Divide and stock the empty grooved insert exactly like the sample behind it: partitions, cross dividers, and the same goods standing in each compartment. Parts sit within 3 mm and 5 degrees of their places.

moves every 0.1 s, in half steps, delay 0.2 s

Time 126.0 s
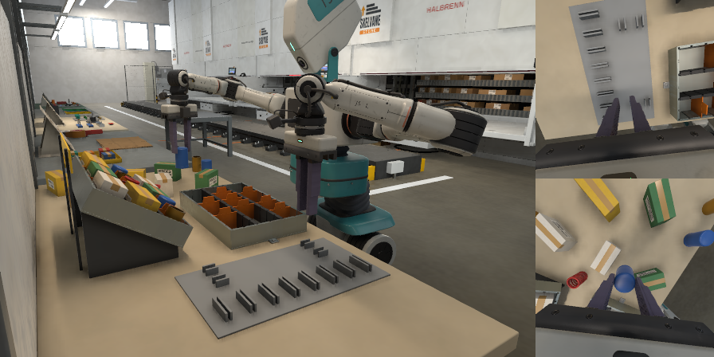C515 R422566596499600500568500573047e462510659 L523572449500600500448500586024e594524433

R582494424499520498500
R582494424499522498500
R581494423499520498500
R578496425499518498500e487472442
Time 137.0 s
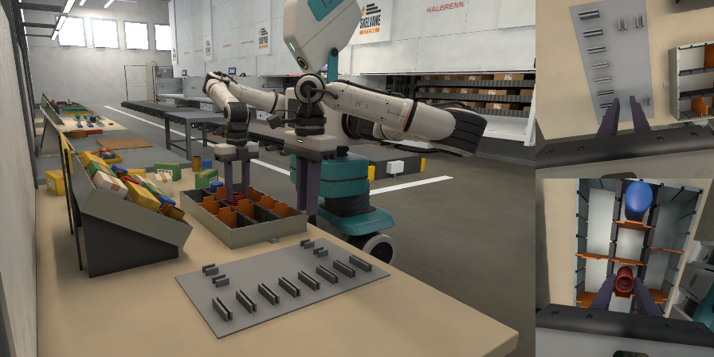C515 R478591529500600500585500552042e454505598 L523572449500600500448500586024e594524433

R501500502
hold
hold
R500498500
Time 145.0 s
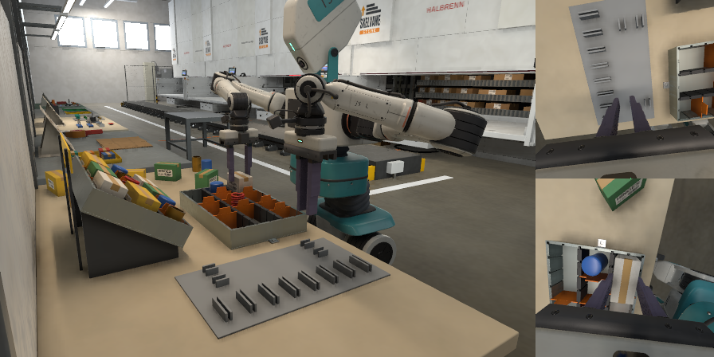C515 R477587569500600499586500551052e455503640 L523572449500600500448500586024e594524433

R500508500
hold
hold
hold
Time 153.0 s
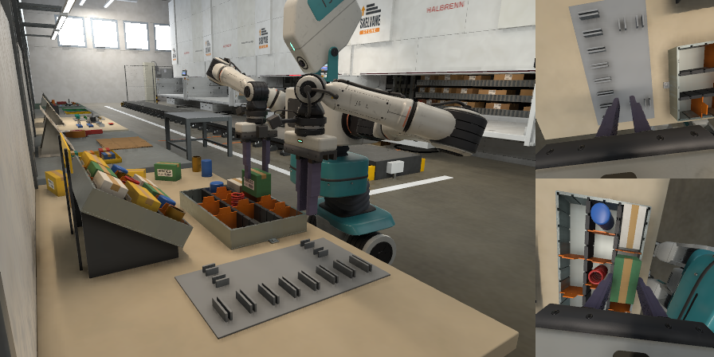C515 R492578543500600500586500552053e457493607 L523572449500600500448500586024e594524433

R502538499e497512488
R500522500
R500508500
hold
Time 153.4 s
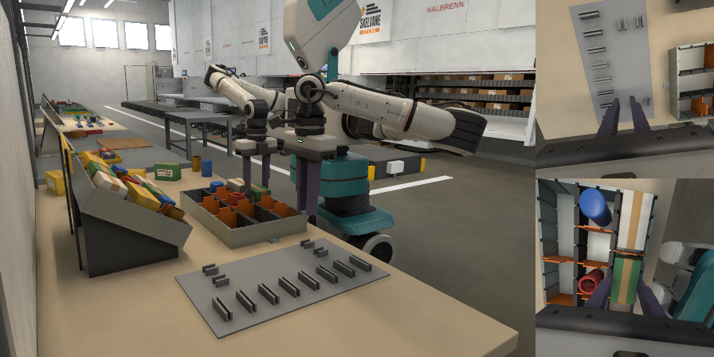C515 R492590543500600500586500552053e455498604 L523572449500600500448500586024e594524433

hold
R500498500500500500514
hold
hold
hold
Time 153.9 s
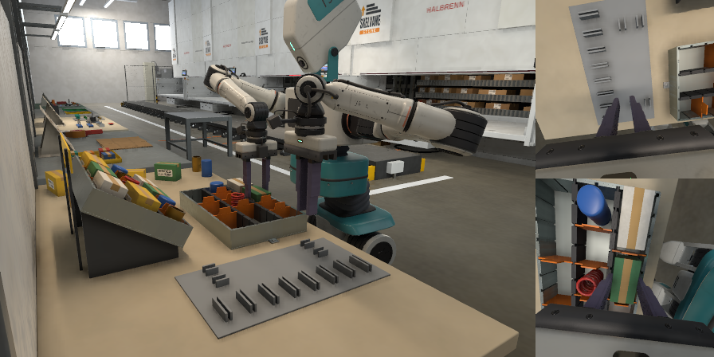C515 R492591543500600500586500552053e455499603 L523572449500600500448500586024e594524433

R500498500
R500484500
R498466504
R489448524
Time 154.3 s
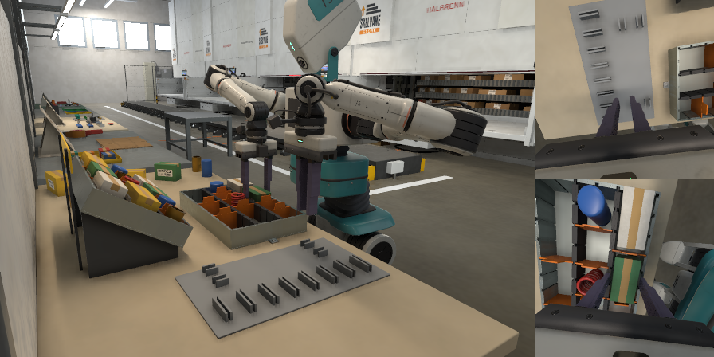C515 R492591543500600500586500552067e455499603 L523572449500600500448500586024e594524433

R478440547500500500504
R465458572
R455484590e502504612
R450496597
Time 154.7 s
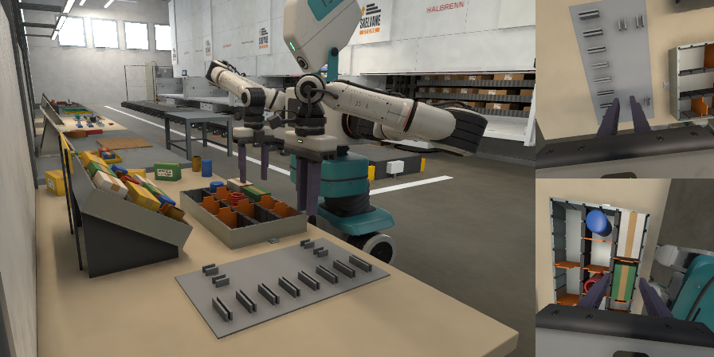C515 R489579550500600499586501551067e456494613 L524572449500600500448500586024e594524433

R450498597
R450500597
R450500597503500501505
R450498597e547538612
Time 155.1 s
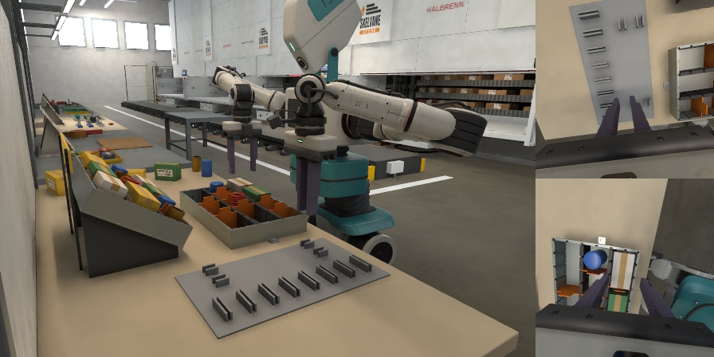C515 R478578571500600499586500551071e457498640 L523572449500600500448500586024e594524433

R449498599e556542604
R449500599e561552596
R450500600e565556584
R449498599e565552570
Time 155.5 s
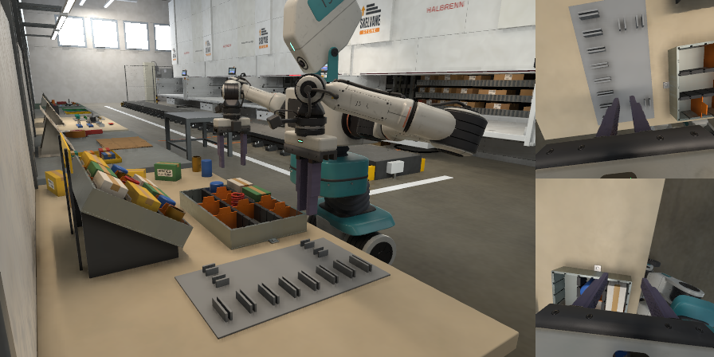C515 R468578593500600499586500552076e468508666 L523572449500600500448500586024e594524433

R449498599503500501504
R449500599
R449500599
R450498600
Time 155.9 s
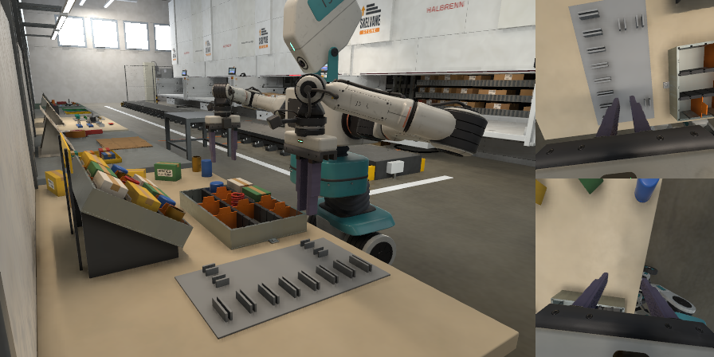C515 R457577614501600499586500552076e483520682 L523572449500600500448500586024e594524433

R450498600504500502504
R448500601
R447498600
R449498599e518516505
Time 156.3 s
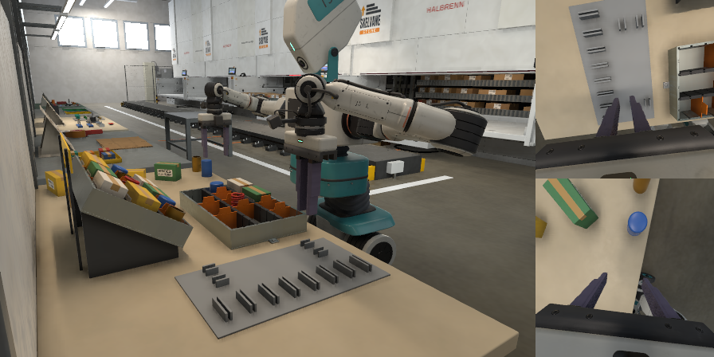C515 R446577636500600499585500552080e494529689 L523572449500600500448500586024e594524433

R450500597e506510501
R457508582503500501503e503504501
R468516562e503502501
R480520536503500501494e503502501
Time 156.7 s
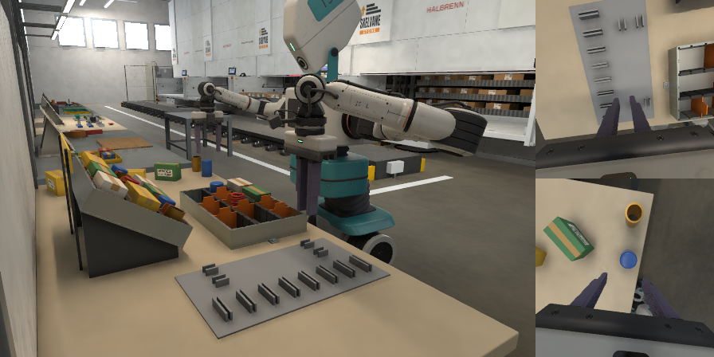C515 R436577656500600499586500552083e499533691 L524572449500600500448500586024e594524433

R491518513e503504501
R497512499
R500506500501502502504
hold
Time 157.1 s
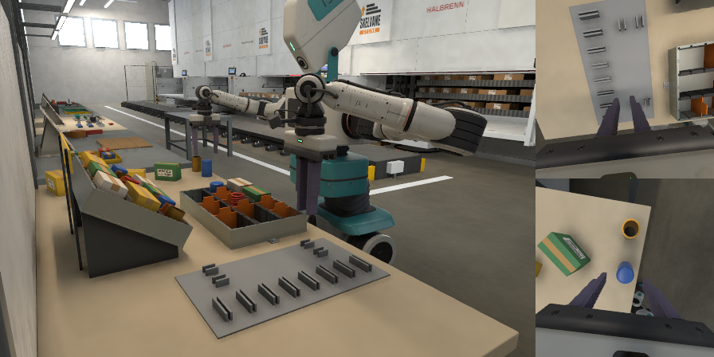C515 R433581663500600500585500552080e499533691 L523572449500600500448500586024e594524433

R498502501500500500500
hold
R500500500
hold
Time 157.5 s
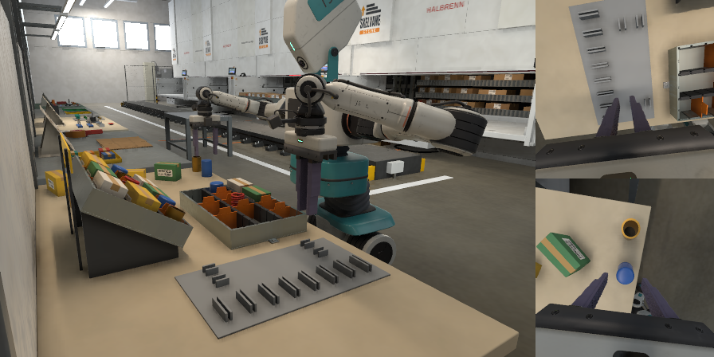C515 R432582663500600500586500552077e500534691 L523572449500600500448500586024e594524433

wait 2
R500510500
R500522500
R501536502
R501542502
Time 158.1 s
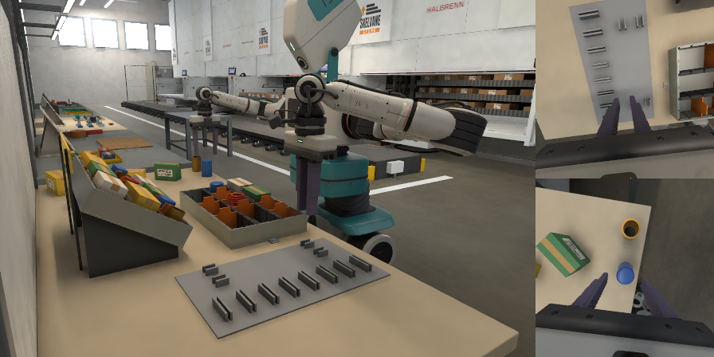C515 R433582663500600500586500552077e500534691 L523572449500600500448500586024e594524433

R500534500
R500522500
hold
R500502500
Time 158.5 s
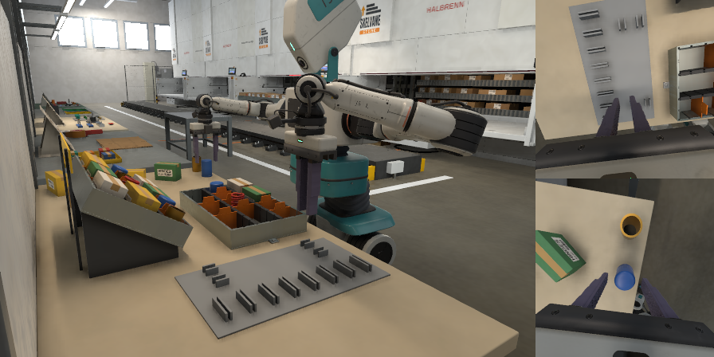C515 R433590663500600500586500552077e501534691 L523572449500600500448500586024e594524433

hold
R500500500500500500460
R500500500500500500460
R500500500500500500460
hold
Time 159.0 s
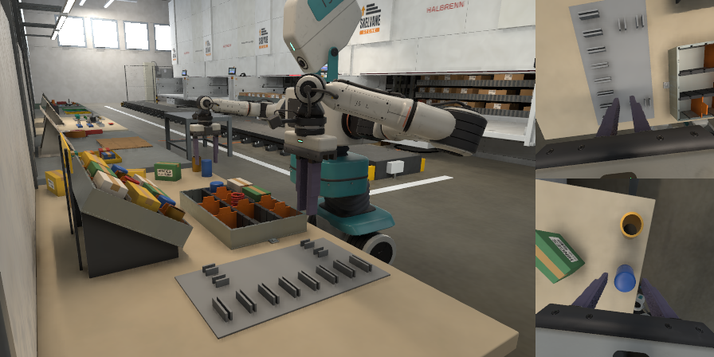C515 R433591663500600500586500552077e501534691 L523572449500600500448500586024e594524433

R500500500500500500460
R500500500500500500490
R500490500500500500490
R500474500500500500490
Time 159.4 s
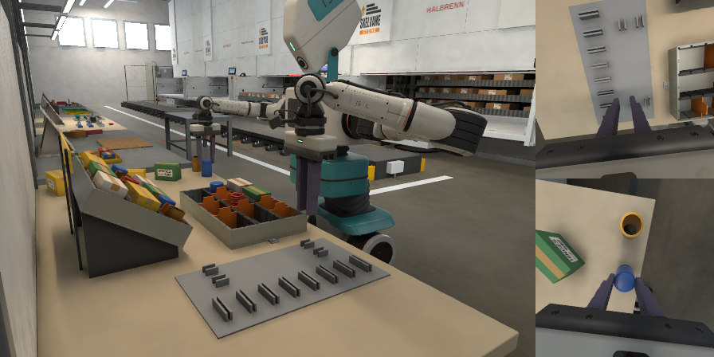C515 R433591663500600500586500552047e501534691 L523572449500600500448500586024e594524433

R504450488
R514424470
R526420451
R536432430
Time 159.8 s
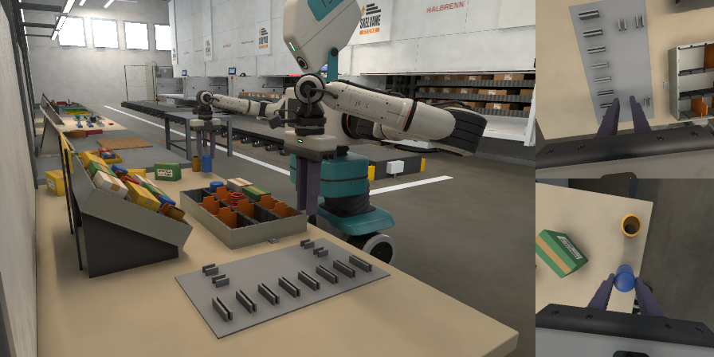C515 R433584661500600500586500551047e501534691 L523572449500600500448500586024e594524433

R544450416
R550466407
R551478401
R551488401
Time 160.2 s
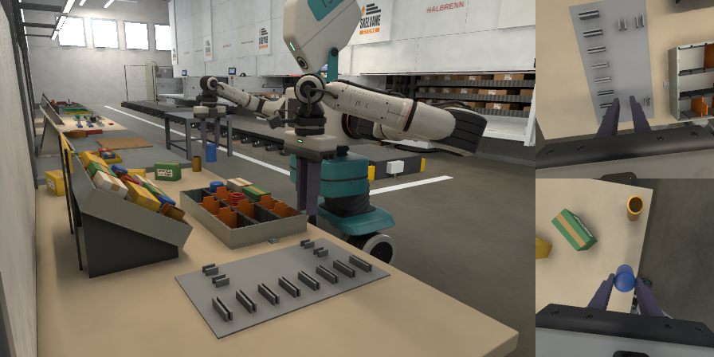C515 R442570645499600500586500552047e497530690 L523572449500600500448500586024e594524433

R553494400
R552496399
R552496399e449454464
R552496399e447444458
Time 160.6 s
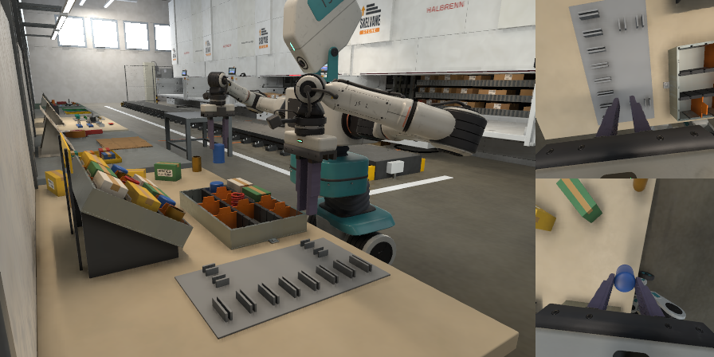C515 R454567621499600501586500552047e486522685 L523572449500600500448500586024e594524433

R552496399e445438447
R552496399e444434434
R552496399
R552496399
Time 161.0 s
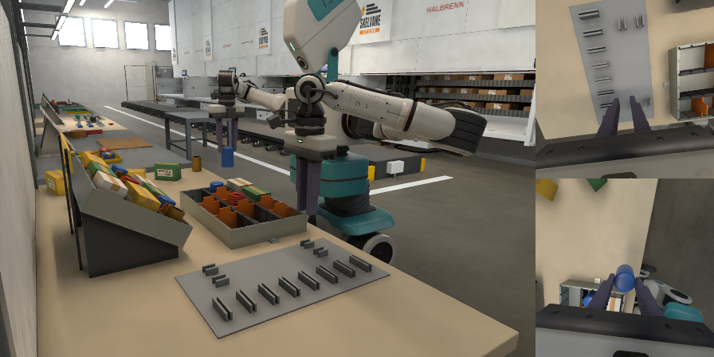C515 R464566602499600501586500552047e477513676 L523572449500600500448500586024e594524433

R554498398
R554496398e462442391
R552496399e474446387
R551496397e481454384
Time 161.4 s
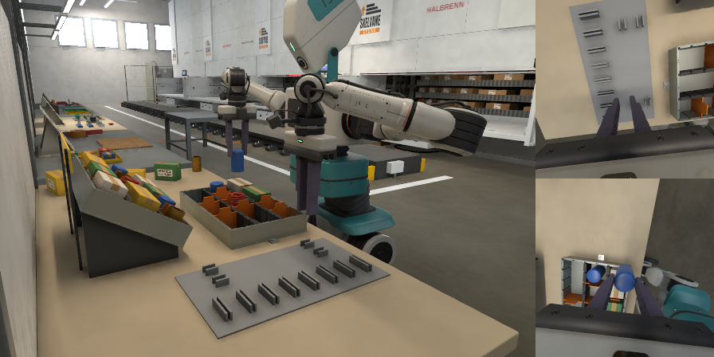C515 R477566577499600501586500552047e463495650 L523572449500600500448500586024e594524433

R554496398e489462382
R554496398e498468381
R554496398e507474384
R551496397e516480386
